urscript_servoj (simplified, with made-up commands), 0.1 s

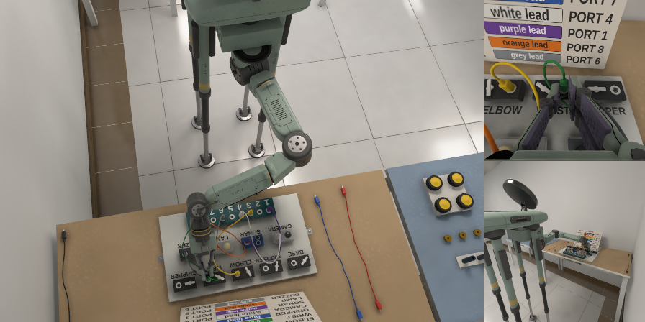R joints -16 94 100 97 136 73 -91, 852 -289 71, 73 -5 -68, -4 -100 2, 13. Torso joints 606. Base. Camera 1085 -312 1533, -38 15 -92, 24 97 6
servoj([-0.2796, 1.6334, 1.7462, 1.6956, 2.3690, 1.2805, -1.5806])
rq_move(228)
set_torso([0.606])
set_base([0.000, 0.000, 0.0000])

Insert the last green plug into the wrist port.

servoj([-0.2740, 1.6178, 1.7560, 1.6771, 2.3640, 1.2683, -1.5730])
rq_move(255)
set_base([0.000, 0.000, 0.0001])
